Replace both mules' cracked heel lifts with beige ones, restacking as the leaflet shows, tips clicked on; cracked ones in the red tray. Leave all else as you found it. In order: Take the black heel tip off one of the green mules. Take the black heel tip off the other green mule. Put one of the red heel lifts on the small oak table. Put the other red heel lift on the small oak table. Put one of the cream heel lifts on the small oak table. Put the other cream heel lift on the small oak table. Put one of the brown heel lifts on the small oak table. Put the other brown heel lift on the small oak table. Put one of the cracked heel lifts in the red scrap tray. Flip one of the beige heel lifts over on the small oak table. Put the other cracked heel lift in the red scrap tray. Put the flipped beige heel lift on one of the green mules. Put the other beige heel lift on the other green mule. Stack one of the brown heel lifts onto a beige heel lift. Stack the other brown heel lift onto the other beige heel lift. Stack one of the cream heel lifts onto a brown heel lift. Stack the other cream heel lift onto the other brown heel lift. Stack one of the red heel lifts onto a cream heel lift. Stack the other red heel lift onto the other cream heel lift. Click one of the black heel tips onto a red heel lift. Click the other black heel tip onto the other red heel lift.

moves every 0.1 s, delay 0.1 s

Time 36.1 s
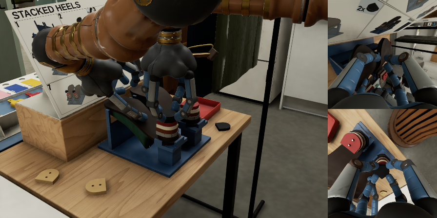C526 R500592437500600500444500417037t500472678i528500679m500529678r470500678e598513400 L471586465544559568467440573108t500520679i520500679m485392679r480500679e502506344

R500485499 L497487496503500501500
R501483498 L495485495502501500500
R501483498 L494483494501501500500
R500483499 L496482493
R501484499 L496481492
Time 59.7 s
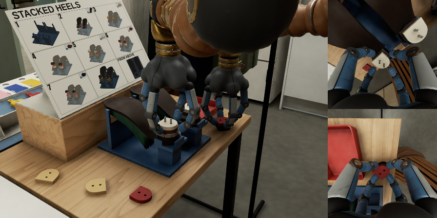C526 R545623485500600500518500402039t500471679i529500679m500530678r469500679e600513406 L500599436500600500557500582063t500541679i541500678m500458679r459500679e518511335

hold
Rt500504498i493500497m500494497r508500496 Lt500495500i496500500m500506499r504500500
Rt500499500i500499500m501500500r501500500
Ri501500500m500501500r499500500 Lt500495500i496500500m500506500r504500500
Rt500499500i501500500m500501500r499500500 Lt500495500i496500500m500505500r504500500
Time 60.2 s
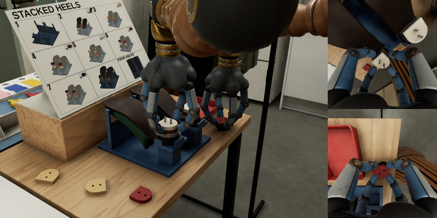C526 R545623485500600500518500402041t500470679i530500679m500531678r469500679e600513406 L500599436500600500557500582055t500537679i539500679m500462679r462500679e518511335

Rt500498500i502500500m500502500r498500500 Lt500495500i496500500m500504500r504500500
Rt500497500i503500500m500503500r498500500 Lt500495500i496500500m500505500r504500500
Rt500492500i510500499m500508500r492500499 Lt500495500i496500500m500505500r505500500
Rt500492500i510500499m500508500r492500499 Lt500501500i496500500m500500499
Rt500494500 Li496500500m500499499r505500500
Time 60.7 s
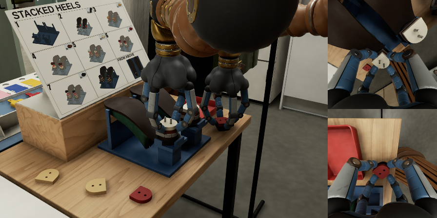C526 R545623485500600500518500402050t500465679i534500679m500535679r465500679e600513406 L500599436500600500557500582044t500531679i533500679m500467680r468500679e518511335

Ri503500500 L500500499t500497498i499500499m500504498r502500499
Lt500492498i494500497m500510497r507500497
Lt500489496i489500495m500515495r511500494
Lt500489496i487500494m500515494r513500494
Lm500515494
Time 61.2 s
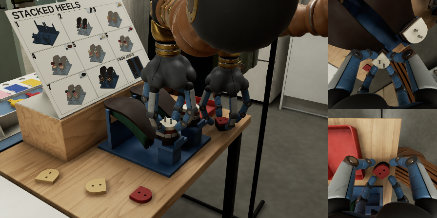C526 R545623485500600500518500402062t500459679i541500679m500541679r458500679e600513406 L500599437500600500557500582042t500530679i531500678m500468679r470500678e518511335

R501498499 Li488500495
R501494499
R500489499
R500483498
R501478498500501500500
R501474498500503500500
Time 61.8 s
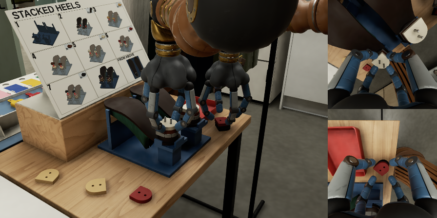C526 R546618485500600500518500402062t500459679i541500679m500541679r458500679e602513405 L500599437500600500557500582042t500530679i531500678m500468679r470500678e518511335

R499471499499505500500
R498469499499508500500
R499470498500509499500
R500474498500507499500
R500480498500505500500
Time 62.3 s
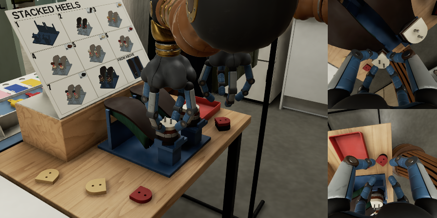C526 R545602485500600500506500400062t500459679i541500679m500541679r458500679e605512402 L500599437500600500557500582042t500530679i531500678m500468679r470500678e518511335

R499487499499504500500
R500493499
Lt500490495m500516493
hold
R500499499
hold
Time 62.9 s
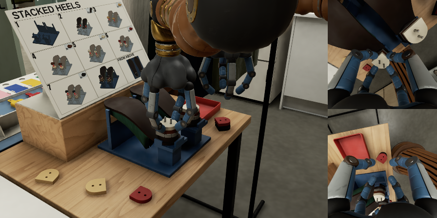C526 R545597485500600499501499400062t500459679i541500679m500541679r458500679e605512401 L500599437500600500557500582042t500530679i531500678m500468679r470500678e518511335

L500498499
L501494499r511499495
L501490499
L501488499
L500488498
L500487498
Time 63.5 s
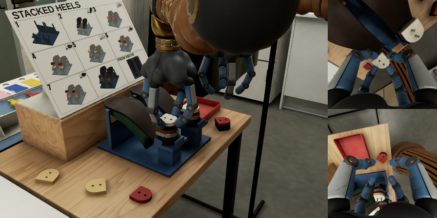C526 R545597485500600499501499400062t500459679i541500679m500541679r458500679e605512401 L500596437500600500557500582042t500530679i531500678m500468679r470500678e518511334

L500487499
L500487499
L499489497i489499496
L499491494
L496494489
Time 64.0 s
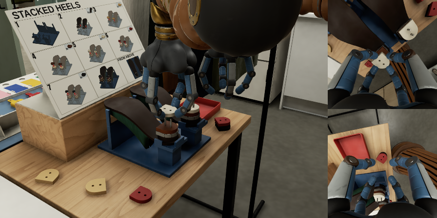C526 R545597485500600499501499400062t500459679i541500679m500541679r458500679e605512401 L500589436500600500557500582042t500530679i531500678m500468679r470500678e518511333

L492497481
L489499472
L486500465
R499498497501501500500 L483502460
R497497495501503500500 L482503458
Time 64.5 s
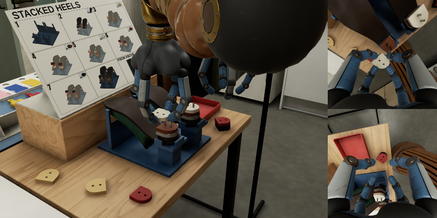C526 R545597485500600499501499400062t500459679i541500679m500541679r458500679e605512401 L495588425500600500557500582042t500529679i531500679m500468679r470500678e521513323

R492496492500505500500e496500497 L484508460i489500495m500517492r510500496
R487494488500509500500 L486515466
R481492484500512500500 L489523475
R477491480500515500500 L493531484
R475489478500517500500 L497536489
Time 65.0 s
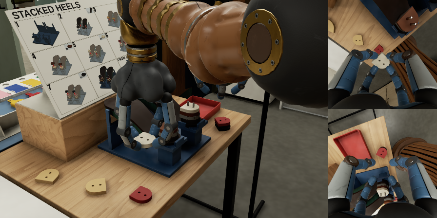C526 R539594480500600500487500401062t500459679i541500679m500541679r458500679e604512400 L487595405500600500557499582042t500530679i531500678m500469679r470500678e527514310

R474488477500517500500 L498539492
R474489476500517500500 L499537494
R474489477500518500500 L499531495
R476491478499516501500 L499523496
R479495481499512501500 L499515497
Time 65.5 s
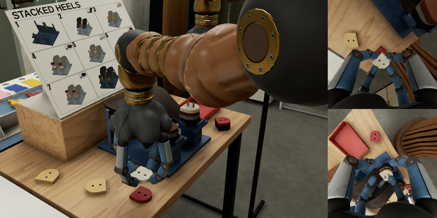C526 R524589468501600501455501411062t500459679i541500679m500541679r458500679e602512399 L485615402500600499557500582042t500530679i531500678m500469679r470500678e526514311

R485501485499508500500 L500511498
R490508489 L501509499
R495513492 L501508500
R498514497500500501500 L501508500
R500515499 L501507499
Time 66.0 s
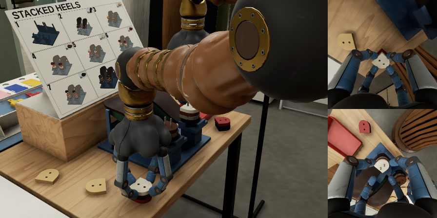C526 R516591461501600500444500417062t500459679i541500679m500541679r458500679e600512400 L485622401500600500557500582042t500530679i531500678m500469679r470500678e525514313

R501515499 L500506499
R502513498 L500504499
R501509499
R501505499 Lt500489495m501518492r510499497
R500502499
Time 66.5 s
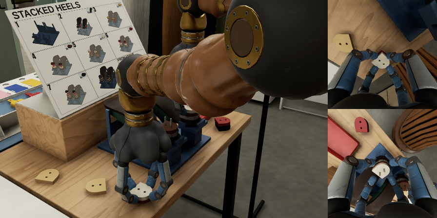C526 R516599460500600500444500417062t500459679i541500679m500541679r458500679e600512400 L485625401500600500557500582042t500530679i531500678m500469679r470500678e525514314

hold
hold
L500500499
R501499499
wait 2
Rt500505500i495500500m500496500r505500500 Lt500494498i495500498m500509496r505499498
Lt500499500i499500500m500501500r501500500
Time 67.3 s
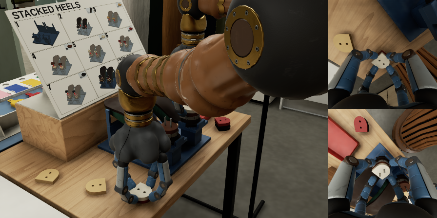C526 R516599460500600500444500417062t500459679i541500679m500541679r459500679e600512400 L484625401500600500557500582042t500530679i531500678m500469679r470500679e525514314

Rt500505500i495500500m500495500r505500500 Lt500501500i501500500m500499500r499500500
Rt500505500i495500500m500495500r505500500 Lt500501500i501500500m500499500r498500500
Rt500505500i495500500m500495500r505500500 Lt500502499i502500499m500498499r498500499
Rt500505500i495500500m500495500r505500500 Lt500503499i502500499m500498499r497500499
Rt500501500i495500500m500495500r505500500 Lt500509500i508500500m500492500r491500500
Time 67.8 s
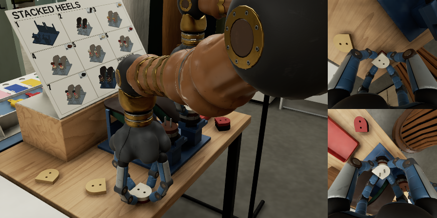C526 R516599460500600500444500417046t500468679i533500679m500534679r467500679e600512400 L484625401500600500557500582047t500532679i534500678m500466679r468500679e525514314

Rt500499500i500499500m500495500r505500500 Lt500509500i509500500m500492500r490500500
Rt500502499i499500499m500499499r501500499 Li506500500
Rt500506497i493500497m500495497r505500497 Li503500501
Rt500510496i488501495m500490495r510500495 Lt500501500
Rt500511496i485500494m500486494r513500494
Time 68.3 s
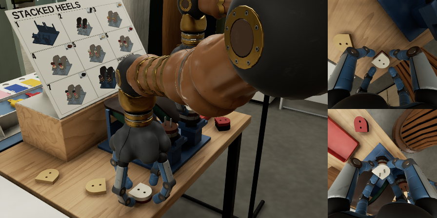C526 R516599460500600500444500417043t500468679i532500679m500531679r469500678e600512400 L484625401500600500557500582064t500542679i542500679m500458679r458500679e525514314

hold
hold
L501498499
L501495500
L501489500
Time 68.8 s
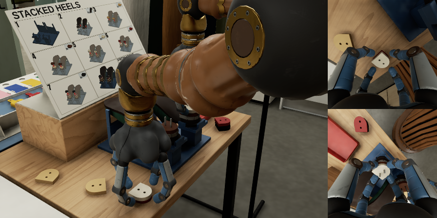C526 R516599460500600500444500417042t500469679i531500679m500531678r470500678e600512400 L485625401500600500557500582065t500542679i543500679m500458679r457500679e525514314

L501482499
L501477499
L501473500
L501470501
L501466501
